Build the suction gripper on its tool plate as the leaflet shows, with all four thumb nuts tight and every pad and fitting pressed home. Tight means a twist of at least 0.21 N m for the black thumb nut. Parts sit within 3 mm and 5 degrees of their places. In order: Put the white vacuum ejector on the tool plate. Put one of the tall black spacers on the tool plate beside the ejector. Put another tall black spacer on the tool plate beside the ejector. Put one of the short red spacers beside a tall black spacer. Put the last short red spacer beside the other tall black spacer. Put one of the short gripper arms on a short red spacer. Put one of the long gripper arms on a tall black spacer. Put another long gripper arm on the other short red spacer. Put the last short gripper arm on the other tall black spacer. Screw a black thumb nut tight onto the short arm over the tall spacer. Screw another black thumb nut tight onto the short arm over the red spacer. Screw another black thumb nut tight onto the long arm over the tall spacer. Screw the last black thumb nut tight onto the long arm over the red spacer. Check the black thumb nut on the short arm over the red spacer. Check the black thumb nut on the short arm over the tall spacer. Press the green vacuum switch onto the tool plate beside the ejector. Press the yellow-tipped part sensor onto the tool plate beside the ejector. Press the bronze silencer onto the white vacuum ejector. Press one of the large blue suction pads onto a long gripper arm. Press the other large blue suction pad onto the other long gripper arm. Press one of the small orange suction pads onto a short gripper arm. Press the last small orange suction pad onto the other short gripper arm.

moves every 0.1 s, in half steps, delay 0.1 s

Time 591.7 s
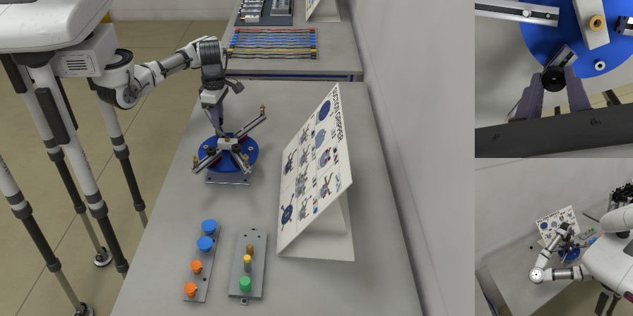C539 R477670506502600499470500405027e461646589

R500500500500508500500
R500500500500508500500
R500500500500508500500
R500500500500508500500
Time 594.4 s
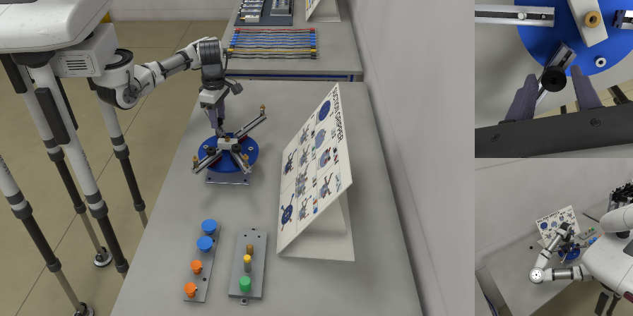C539 R477670506501600499463500407042e461647589

R500502502502500501460
R500500500500500502460
hold
R500500500500500500469
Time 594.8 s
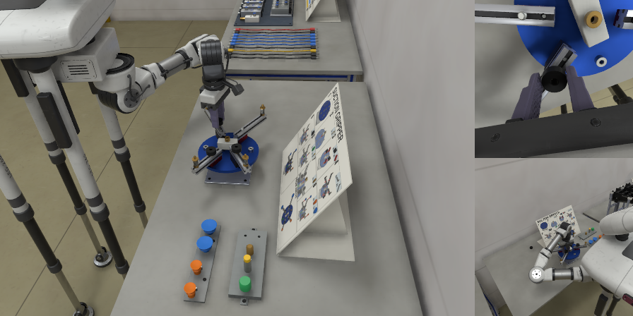C539 R477670506500600500463500407027e461644589

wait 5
R500500502500506500500e497494503
R500500502500512500500e491486506
R500500502500516500500e491482506
R500500502500516500500e491482506
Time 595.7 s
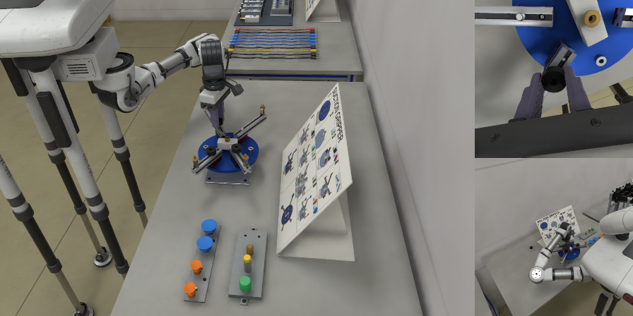C539 R477670506500600500460500408027e460643590

R500500502500512500500
R500500502500508500500
R500500502500506500500e496492501
R500500502500506500500
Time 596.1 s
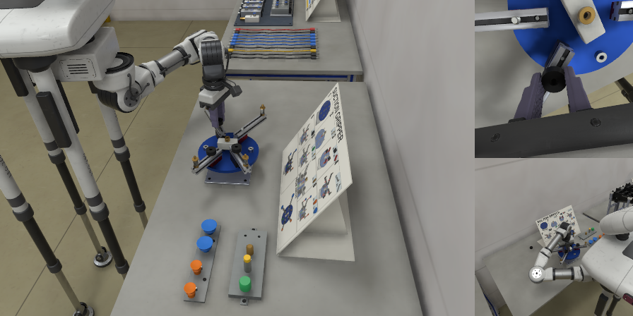C539 R477670506500600500453500412027e459641590

R500500502500508500500
Re496492501
R500500500500506500500
R500500500500506500500
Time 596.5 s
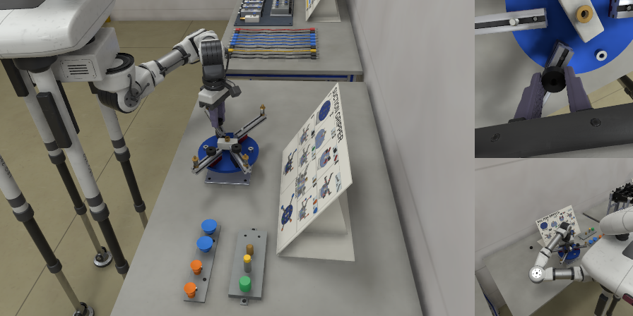C539 R477670506500600500450500413027e458639590

R500500500500508500500e496492501
R500500500500508500500
hold
R500500500500506500500e497490503
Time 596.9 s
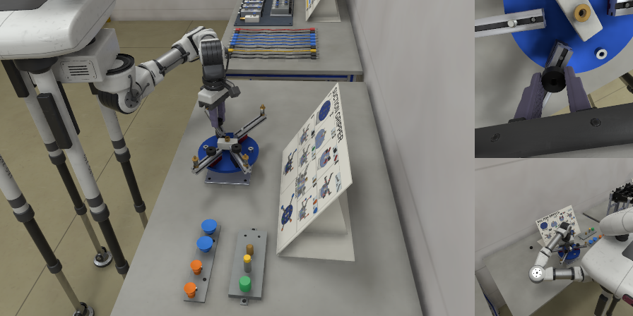C539 R477670506500600500447500415027e458638591

R500500500500510498500e495484503
R500500500500514498500e493482504
R500500500500516500500e492484502
R500500500500516500500e492482502
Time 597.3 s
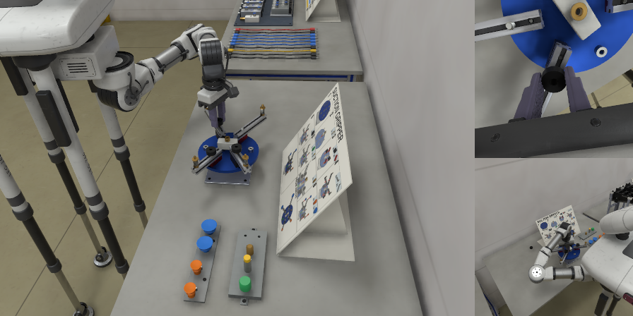C539 R477670506500600500441500419027e456634592

R500500500500514500500
Re496490501
R500500500500506500500
R500502500500506500500
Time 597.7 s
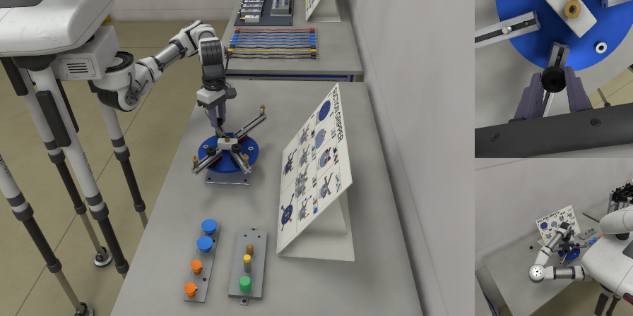C539 R477670506500600500436500424027e456633592

R500502500500508500500e498494500
R500502500500508500500
R500502500500506500500
R500502500500506500500e496494499
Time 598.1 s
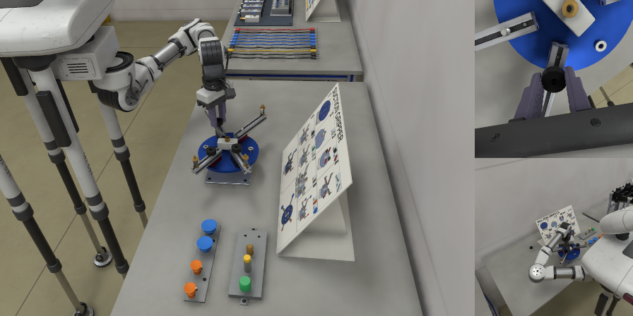C539 R477670506500600500433500426027e455631592

R500502500500506500500
R500502500500506500500
R500502500500508500500e498494500
hold
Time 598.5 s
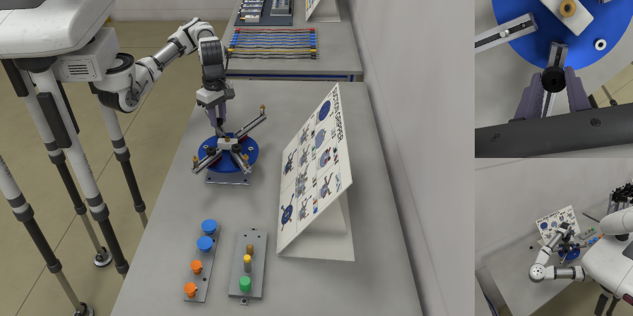C539 R477670506500600500431500428027e454631592

hold
hold
hold
R500502500500502500500
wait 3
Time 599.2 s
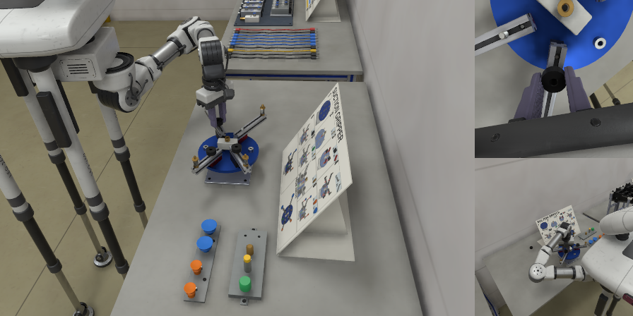C539 R477670506500600500428500430027e454630592

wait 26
R500502500500500500514
R500502500500500500510
hold
hold
hold
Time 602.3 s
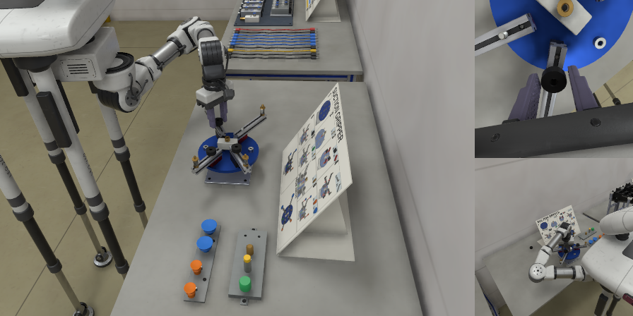C539 R477671506500600500428500430037e454630592

hold
R500500500500484500500
R500500500500452500500
R500500500500426500500e482458501
R500498500500414500500
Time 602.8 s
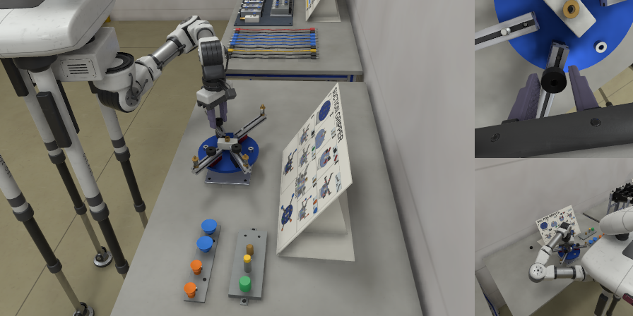C539 R477671506500600500439500420037e453628592

R500498502500412500500
R500500502500412500500
R500500500500412500500
R500500500500412500500e491486498
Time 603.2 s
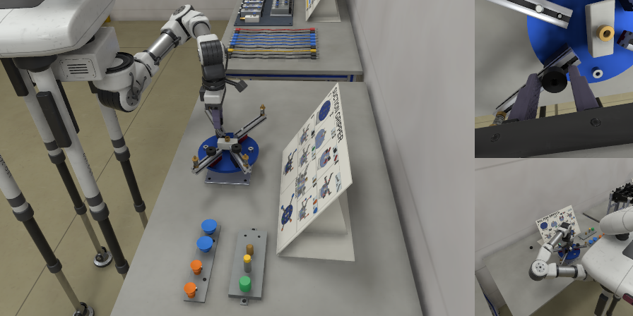C539 R477671507500600500505500400037e448616592

R500500500500412500500
R500502500500414500500e500502500
R500500498500428500500e502504501
R500500498498462500500
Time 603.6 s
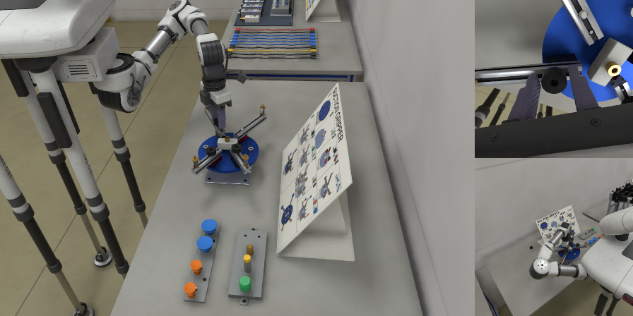C539 R477671507500600501562500421037e448616592

R500500500500488500500
hold
R500500500500500500463
hold
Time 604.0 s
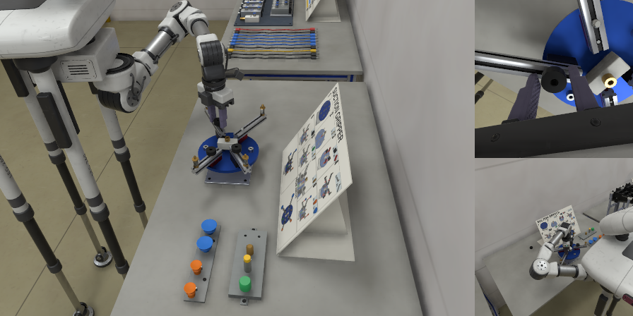C539 R477671506500600501570500428037e448616592

hold
hold
hold
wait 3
R500500498500508500500
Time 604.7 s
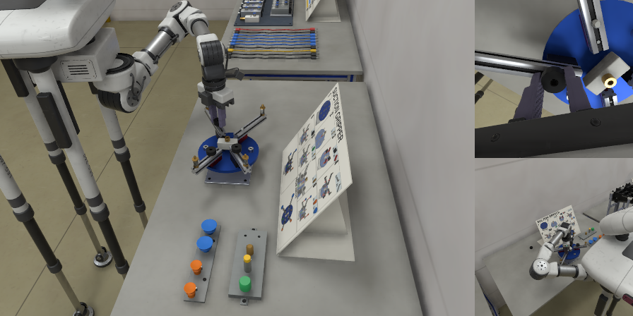C539 R477671507500600500570500428027e447616592

R500500498500516500500
R500500498500522500500
R500500498500522500500
R500500498500516500500
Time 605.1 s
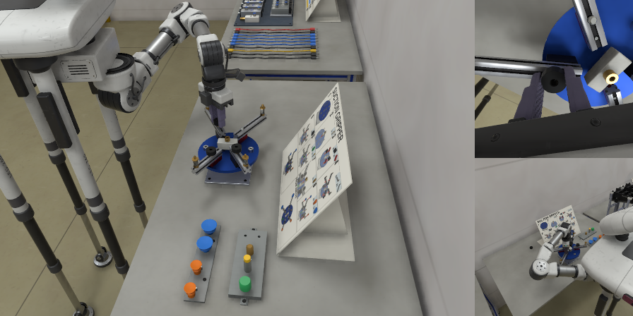C539 R477671507500600500562500422027e448617592

R500498498500512500500
R500498498500510500500
R500498498500508500500
R500498500500508500500
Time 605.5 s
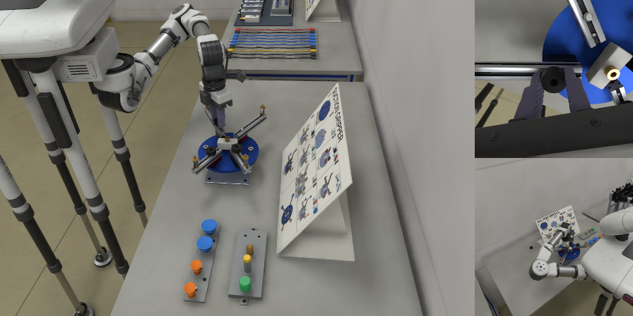C539 R477671507500600500557500418027e449619592

R500498500500508500500
R500498500500508500500
R500498498500510500500
R500498498500510500500
